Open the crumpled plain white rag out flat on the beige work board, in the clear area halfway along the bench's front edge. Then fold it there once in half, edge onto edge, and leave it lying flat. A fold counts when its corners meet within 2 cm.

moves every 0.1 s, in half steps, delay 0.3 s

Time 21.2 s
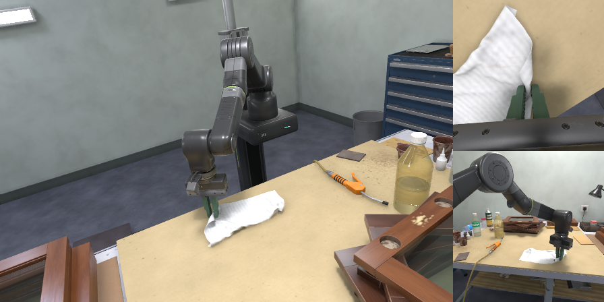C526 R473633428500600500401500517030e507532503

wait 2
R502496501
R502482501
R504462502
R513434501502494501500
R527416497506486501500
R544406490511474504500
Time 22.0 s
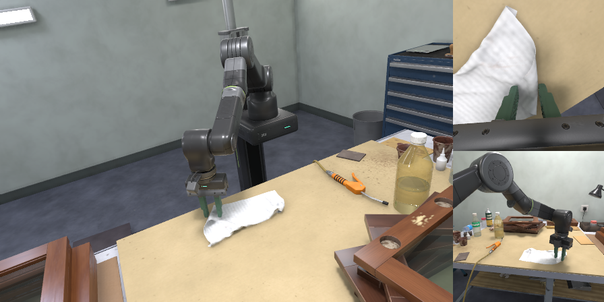C526 R473631428500600500401500517030e508530504

R559408489516466504500
R567408486516462504500
R561412488514464503500
R545434493512472502500
R529460498508484502500
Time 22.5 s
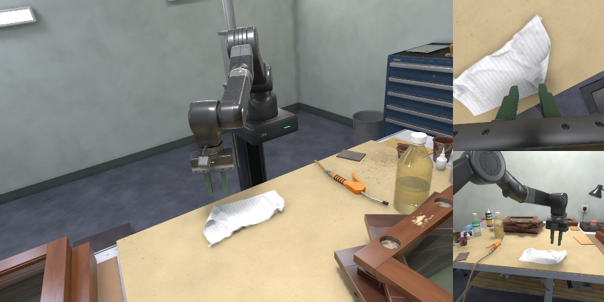C526 R484608426497600509400497496030e516525505

R512484500
R504494502500498500500
hold
hold
R491526509497504496497
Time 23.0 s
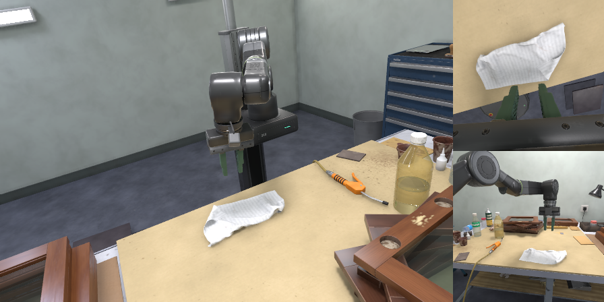C526 R492596424492599515403496478030e521527504

R480558516492508493500
R469584524488512493500
R465596526484514491500
R462604527483516489500
R465602526485516490500
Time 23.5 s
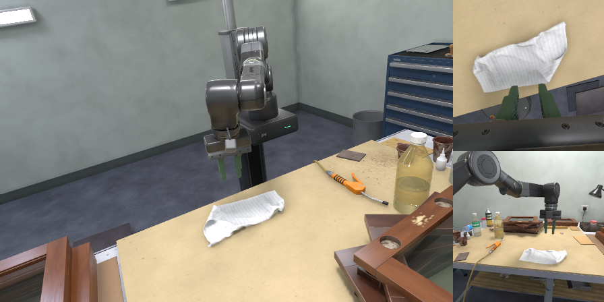C526 R489605426496599512402498482030e518525505

R476586519489510494500
R488566509
R498544504
R501528503
R501512503
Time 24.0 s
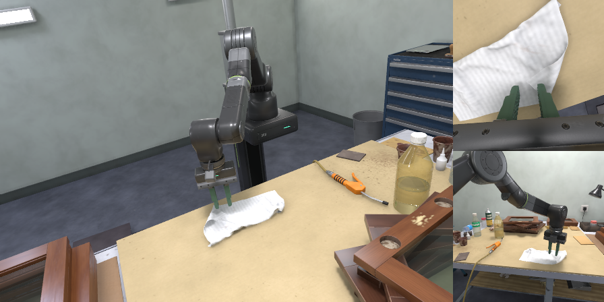C526 R481631431505600501400505493027e510527505

hold
hold
hold
hold
R487502502500500500490
R477502501500500500490
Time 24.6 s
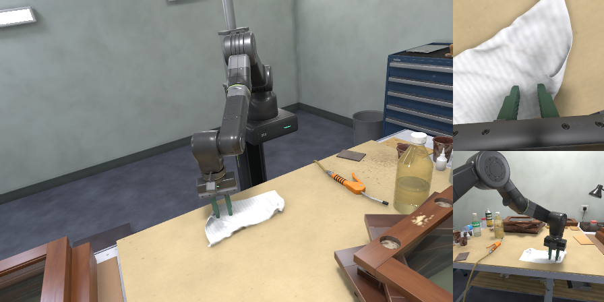C526 R480636431504600500400504493027e510529504

R480502503501502498490
R494502503501500498490
R500502504500500500492
hold
R503502504500500500495
hold
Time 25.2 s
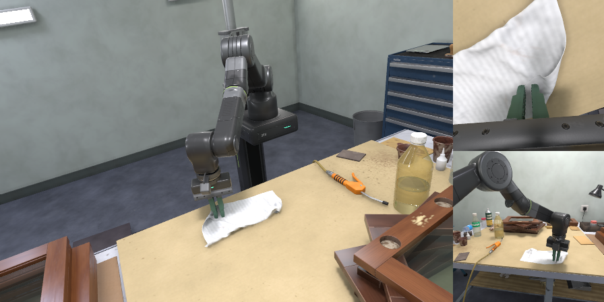C526 R477636431504600500400504493007e508531504

hold
hold
R504484502501500498528
R505468503
R512460502
R519464503
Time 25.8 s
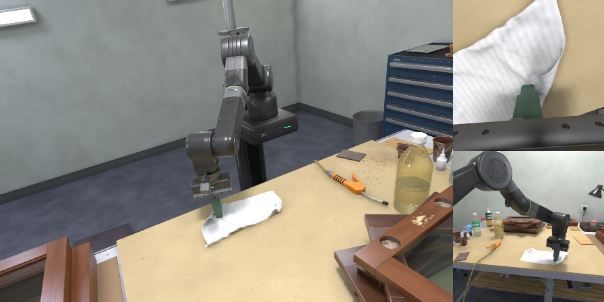C526 R477636431504600500400504494000e508530504

R514478503
hold
hold
hold
hold
